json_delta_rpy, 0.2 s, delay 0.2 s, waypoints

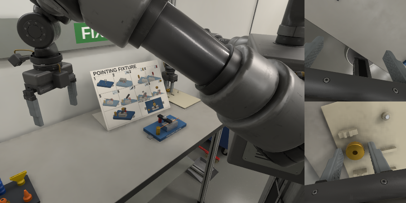R 530 -644 27, 0 0 -100, -91 43 0, 46. L 583 247 302, 0 0 -100, 0 -100 0, 110. Base. Camera 181 582 575, 32 -83 -46, -93 -38 4

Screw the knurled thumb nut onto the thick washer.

{"right": {"position": {"x": 0.7, "y": 0.4, "z": 0.3}, "rotation": {"roll": -0.1, "pitch": 0.2, "yaw": 0.0}, "grip": 0.00}, "left": {"position": {"x": 0.0, "y": 0.1, "z": -0.3}}, "base": {"forward": 0.2, "left": 0.0, "turn_left": 0.0}}
